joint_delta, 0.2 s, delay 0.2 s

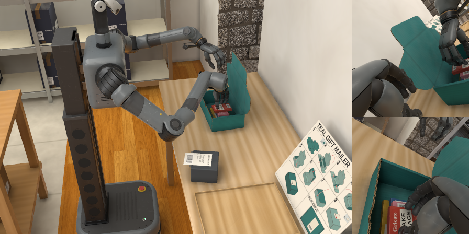R joints 44 30 -45 99 59 -67 -8, 572 26 875, -1 1 -100, 41 91 1, 30, tips 17 23 124, 26 70 124, 6 70 125, -15 70 121. L joints 14 58 -5 106 97 -51 -37, 605 263 958, 29 -35 -89, -57 69 -46, 30, tips 17 -23 124, 26 -70 125, 6 -70 125, -15 -70 121. Torso joints 629. Base. Camera 181 -1681 2021, 8 81 -57, 99 -12 -3

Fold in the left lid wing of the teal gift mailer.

R499492493490494507499500t500500500i500500500m500500500r500500500 L541485480455499489487501t500500500i500500500m500501499r499499500 B500500500
